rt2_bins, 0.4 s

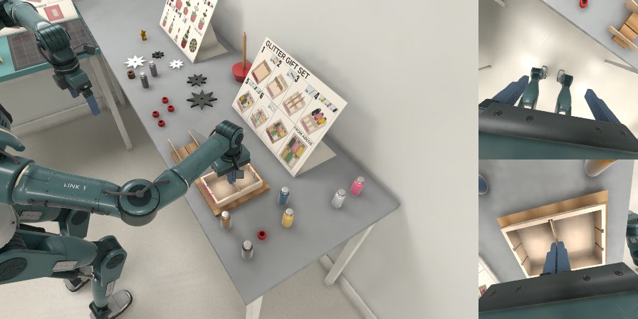R 538 -445 45, 0 -1 -100, -96 29 -1, 1. L 352 -9 231, 0 0 -100, 0 -100 0, 110. Base. Camera 120 -860 868, 47 43 -78, 67 -74 0

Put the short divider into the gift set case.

0 128 128 125 128 128 128 255 128 128 128 128 128 128 0 128 128 128
